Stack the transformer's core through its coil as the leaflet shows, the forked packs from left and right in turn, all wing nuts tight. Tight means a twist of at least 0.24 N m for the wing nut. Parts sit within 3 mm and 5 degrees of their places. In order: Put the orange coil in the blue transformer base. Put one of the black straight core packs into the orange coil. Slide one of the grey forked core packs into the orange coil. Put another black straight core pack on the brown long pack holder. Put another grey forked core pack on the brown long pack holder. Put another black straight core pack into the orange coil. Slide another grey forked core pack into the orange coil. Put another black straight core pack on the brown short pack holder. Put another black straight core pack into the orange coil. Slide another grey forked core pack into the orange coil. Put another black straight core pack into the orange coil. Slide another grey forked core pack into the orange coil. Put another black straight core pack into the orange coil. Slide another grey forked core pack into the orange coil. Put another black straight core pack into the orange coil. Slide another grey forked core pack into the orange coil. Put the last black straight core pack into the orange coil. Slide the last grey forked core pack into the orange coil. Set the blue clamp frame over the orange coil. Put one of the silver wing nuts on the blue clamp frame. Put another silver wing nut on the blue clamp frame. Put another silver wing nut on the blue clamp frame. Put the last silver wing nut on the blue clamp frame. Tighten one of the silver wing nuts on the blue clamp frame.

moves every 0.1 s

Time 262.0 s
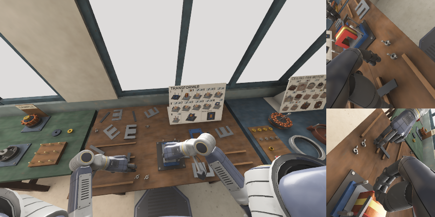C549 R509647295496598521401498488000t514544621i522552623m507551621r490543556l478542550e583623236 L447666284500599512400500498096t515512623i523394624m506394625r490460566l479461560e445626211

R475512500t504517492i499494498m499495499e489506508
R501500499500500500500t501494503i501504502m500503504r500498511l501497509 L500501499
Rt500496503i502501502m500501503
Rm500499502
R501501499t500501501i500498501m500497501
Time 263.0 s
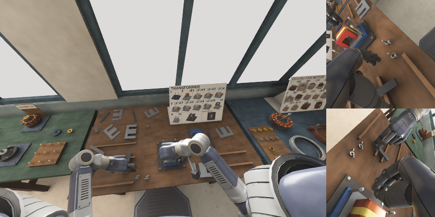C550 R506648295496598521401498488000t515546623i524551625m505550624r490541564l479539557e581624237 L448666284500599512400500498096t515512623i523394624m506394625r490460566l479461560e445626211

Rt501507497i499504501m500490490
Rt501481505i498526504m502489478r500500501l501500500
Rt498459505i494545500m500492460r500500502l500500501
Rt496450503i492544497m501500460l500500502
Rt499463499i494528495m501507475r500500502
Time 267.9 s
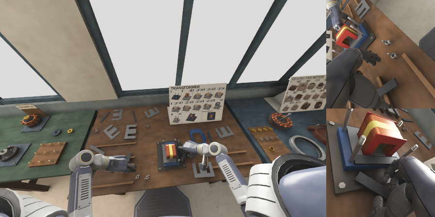C550 R538679308489599497417492555015t517525606i517568608m506543574r490540566l479539560e582621223 L447666284500599512400500498096t515512623i523394624m506394625r490460566l479461560e445626211

R500504500
hold
R500503499
hold
hold
R500503499
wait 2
R500503499
R500504499
hold
R500504499
hold
R500504499
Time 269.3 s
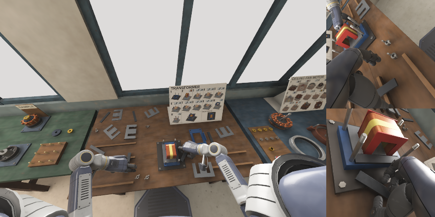C550 R538680308488599497417492556015t517526606i517568607m506543574r490540566l479539560e582621223 L448666284500599512400500498096t515512623i523394624m506394625r490460566l479461560e445626211

hold
Ri499501500
hold
Rt500501500i500499500
Rt501505500i501496500
hold
Ri500496501
Rt500502500i500496501
Ri500496501
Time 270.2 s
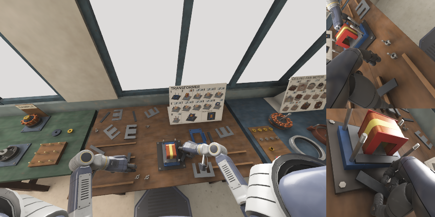C550 R538680308488599497417492556007t518531607i518563608m506543574r490540566l479539560e582621223 L448666284500599512400500498096t515512623i523394624m506394625r490460566l479461560e445626211

Rt500502500i501495500
Rt500501500i500499500
Rt500501499i500498499m500500499r500500499l500500499
Rt500503498i500497498m500500497r500500497l500500497
Rt501505497i501495498l501500497
Rm500500497r500500497
Rt501505498i501494498m500500497r500500497l501501497
Rt500505498m500500497
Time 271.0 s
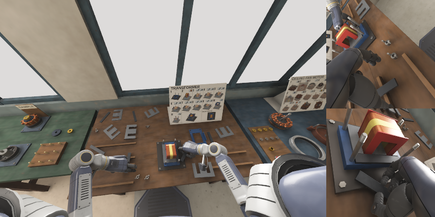C550 R538680308488599497417492556006t518532606i518562607m506543570r490540562l479539556e582621223 L448666284500599512400500498096t515512623i523394624m506394625r490460566l479461560e445626211

Rm500500497r500500497l500500498
Rm500500497r500500497l500500498
hold
Rm500500497r500501497l500500498
hold
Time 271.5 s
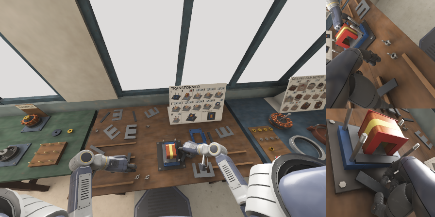C550 R538680308488599497417492555006t518532606i518562607m506543565r490541558l479540553e582621223 L448666284500599512400500498096t515512623i523394624m506394625r490460566l479461560e445626211

R500501499m500501498l500501498
hold
R500500500m500501499r500501499
R500498500
R501495500i501494497m500501499r499501499l500501499
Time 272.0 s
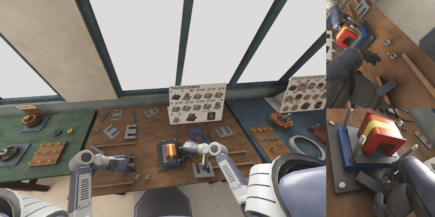C550 R538678308489599497417492555006t518532606i518562608m506545563r490542556l479541551e582621223 L447666284500599512400500498096t515512623i523394624m506394625r490460566l479461560e445626211

R503493500
R504493499
R503496499
hold
hold
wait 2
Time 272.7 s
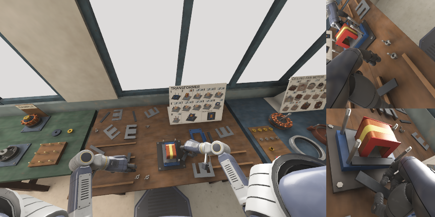C550 R539675308489599497417492556007t518532606i518562608m506545563r490542556l478542551e582620223 L447666284500599512400500498096t515512623i523394624m506394625r490460566l479461560e445626211

R506497499
R513493498501499500500
R517494495501494498500
R519497492502489497500
R520500490502487496500
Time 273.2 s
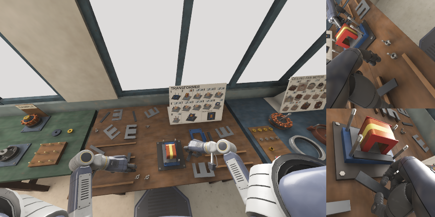C550 R546672307491600498412493548007t518532606i518562608m506545563r490542556l478542551e584619222 L448666284500599512400500498096t515512623i523394624m506394625r490460566l479461560e445626211

R521501489502486495500
R521501489502485495500
R522501490502486496500e516491502
R524502492502488497500
R526503493501490498500
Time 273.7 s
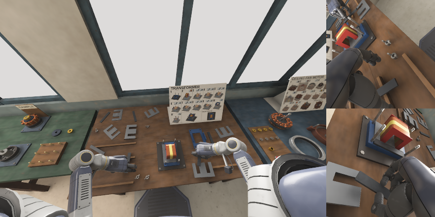C550 R559671302499600501403499524007t518532606i518562608m506545563r490542556l478542551e592615223 L448666284500599512400500498096t515512623i523394624m506394625r490460566l479461560e445626211

R528503493500492499500
R528503493500492500500
R528504493500492500500
R528505492500492500500
R528504492499492500500
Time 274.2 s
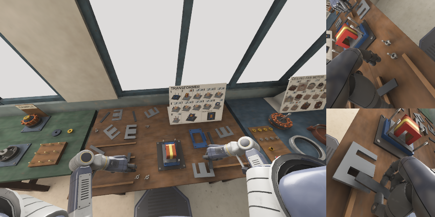C550 R574672298499600501400499508007t518532606i518562608m506545563r490542556l478542551e598611224 L447666284500599512400500498096t515512623i523394624m506394625r490460566l479461560e445626211

R527504492499492500500
R527504493500492499500
R527504493500492499500
R524505493500493500500
R519507495500494500500
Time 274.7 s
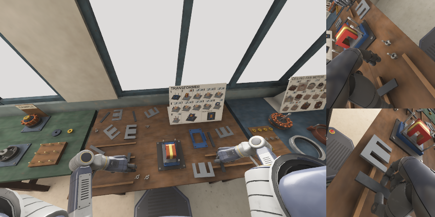C550 R589673294499600500400499493007t518532606i518562608m506545563r490542556l478542551e604607227 L447666284500599512400500498096t515512623i523394624m506394625r490460566l479461560e445626211

R510510497
R503511499
R499508499
hold
hold
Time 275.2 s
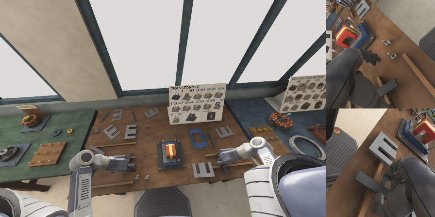C550 R592676294500600500400500490007t518532606i518562608m506545563r490542556l478542551e605607228 L447666284500599512400500498096t515512623i523394624m506394625r490460566l479461560e445626211

hold
R500503499
hold
R500504499
R500506499
R500506498
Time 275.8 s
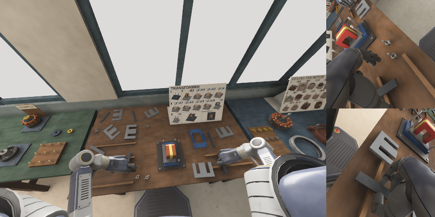C550 R592677294500600500400500491007t518532606i518562608m506545563r490542556l478542551e604607229 L447666284500599512400500498096t515512623i523394624m506394625r490460566l479461560e445626211

R500505498
R500505499
hold
R500500499 L500501499
hold
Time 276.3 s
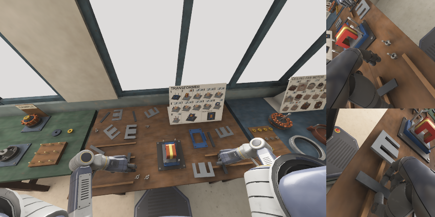C550 R592677293500600500400500490007t518532606i518562608m506545563r490542556l478542551e604607229 L448666284500599512400500498096t515512623i523394624m506394625r490460566l479461560e445626211

hold
hold
hold
hold
R499503500t500504498r500501500
Rt500502499i501497499
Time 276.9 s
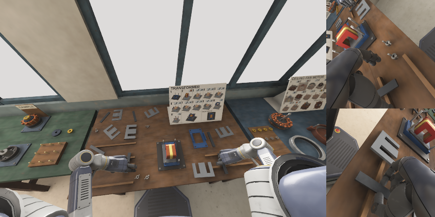C550 R592677293500600500400500490007t518532606i518562608m506545563r490542556l478542551e604607229 L448665284500599512400500499096t515512623i523394624m506394625r490460566l479461560e445626211

Rt500499500i500501500r500499500
Rt500498500i500502500r500499500
Rt500496501i499503500
Rt500495501i499504500
Rt499494501i499506500m500499504r500500503l500500502
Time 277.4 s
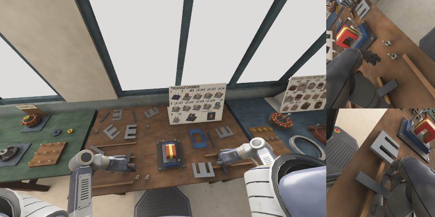C550 R592677293500600500400500490012t518528607i517565608m506545563r490541556l478542550e604607229 L448665284500599512400500498096t515512623i523394624m506394625r490460566l479461560e445626211

Rt499496500m500500506r500499503l500499503
Rm500500506r500499507l501498506
Rt500500499m500500506l500499503
Rm500499505r500500503l501498503
Rm500499504r500500502l501499503
